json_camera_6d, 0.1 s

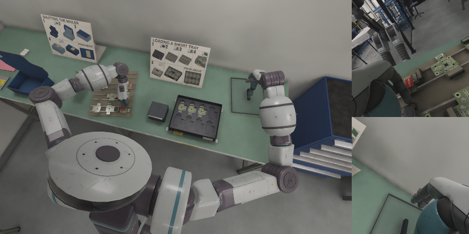R 457 -187 1034, 1 41 91, 25 -89 39, 119, tips 21 -14 152, 30 130 154, 6 130 155. L -367 -115 1248, 2 41 91, -7 -91 41, 0, tips 24 -43 133, 27 -71 136, 9 -54 85. Base. Camera 1112, -1 -41 -91
{"right": {"position": [0.457, -0.187, 1.034], "rotation": [-0.968, -0.224, 0.113, 0.251, -0.886, 0.390], "gripper": 0.119, "thumb": [0.021, -0.014, 0.152], "index": [0.030, 0.130, 0.154], "middle": [0.006, 0.130, 0.155]}, "left": {"position": [-0.367, -0.115, 1.248], "rotation": [-0.997, 0.072, -0.015, -0.072, -0.909, 0.410], "gripper": 0.000, "thumb": [0.024, -0.043, 0.133], "index": [0.027, -0.071, 0.136], "middle": [0.009, -0.054, 0.085]}, "base": [0.000, 0.000, 0.000]}

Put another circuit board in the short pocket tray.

{"right": {"position": [0.457, -0.187, 1.034], "rotation": [-0.968, -0.224, 0.113, 0.251, -0.886, 0.390], "gripper": 0.119, "thumb": [0.021, -0.014, 0.152], "index": [0.030, 0.130, 0.154], "middle": [0.006, 0.130, 0.155]}, "left": {"position": [-0.367, -0.115, 1.248], "rotation": [-0.997, 0.072, -0.015, -0.072, -0.909, 0.410], "gripper": 0.000, "thumb": [0.024, -0.047, 0.131], "index": [0.028, -0.068, 0.134], "middle": [0.009, -0.054, 0.081]}, "base": [0.000, 0.000, 0.000]}
